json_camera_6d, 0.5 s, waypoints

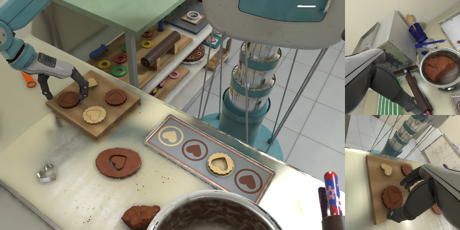R -277 -55 826, -2 66 75, 99 -9 10, 66, tips 15 6 124, 21 87 125, 4 88 125. L 217 -64 375, -3 66 75, 21 -73 65, 96, tips 15 12 123, 21 -106 124, 4 -106 125. Base. Camera 640, 3 -66 -75
{"right": {"position": [-0.277, -0.055, 0.826], "rotation": [-0.131, -0.745, 0.654, 0.991, -0.087, 0.100], "gripper": 0.066, "thumb": [0.015, 0.006, 0.124], "index": [0.021, 0.087, 0.125], "middle": [0.004, 0.088, 0.125]}, "left": {"position": [0.217, -0.064, 0.375], "rotation": [-0.978, -0.174, 0.115, 0.207, -0.731, 0.650], "gripper": 0.096, "thumb": [0.015, 0.012, 0.123], "index": [0.021, -0.106, 0.124], "middle": [0.004, -0.106, 0.125]}, "base": [0.000, 0.000, 0.000]}

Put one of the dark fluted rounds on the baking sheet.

{"right": {"position": [-0.272, -0.051, 0.833], "rotation": [-0.131, -0.746, 0.653, 0.991, -0.085, 0.101], "gripper": 0.066, "thumb": [0.015, 0.006, 0.124], "index": [0.021, 0.087, 0.125], "middle": [0.004, 0.087, 0.126]}, "left": {"position": [0.217, -0.064, 0.375], "rotation": [-0.978, -0.175, 0.115, 0.207, -0.731, 0.650], "gripper": 0.096, "thumb": [0.015, 0.012, 0.123], "index": [0.021, -0.106, 0.124], "middle": [0.004, -0.106, 0.125]}, "base": [0.000, 0.000, 0.000]}
